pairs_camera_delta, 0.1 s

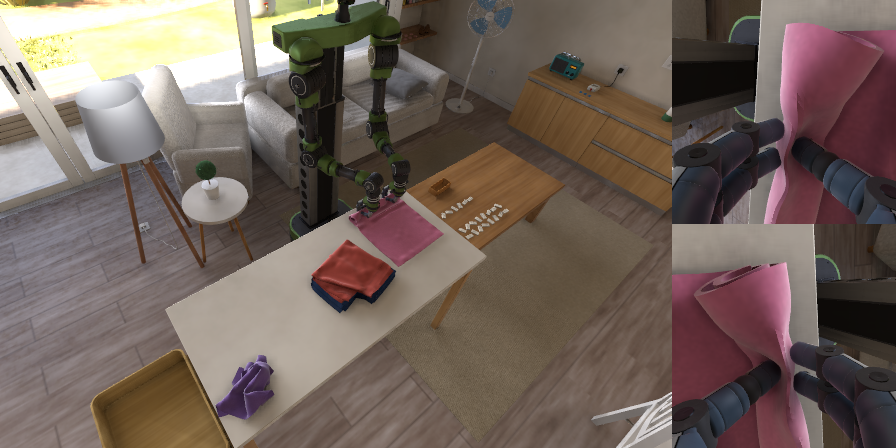R 132 -68 1836, -34 28 90, -50 -86 8, 6, tips 0 -11 145, 12 13 149, -12 13 148. L 271 -148 1917, -36 28 89, 52 85 -6, 5, tips 0 14 145, 12 -8 149, -12 -8 149. Base. Camera 2140, 5 -66 -75

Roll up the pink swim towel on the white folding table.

R: position x=+1 y=+0 z=-2 rotation rx=+10.5 ry=-5.3 rz=+5.4 grip=-6 thumb thumb_x=+0 thumb_y=+7 thumb_z=-2 index index_x=+0 index_y=-9 index_z=-3 middle middle_x=+0 middle_y=-7 middle_z=-3 | L: position x=+1 y=+0 z=-2 rotation rx=+9.7 ry=-5.5 rz=+5.6 grip=-5 thumb thumb_x=+0 thumb_y=-7 thumb_z=-2 index index_x=+0 index_y=+9 index_z=-4 middle middle_x=+0 middle_y=+9 middle_z=-4 | base forward=+0 left=+0 turn_left=+0.0
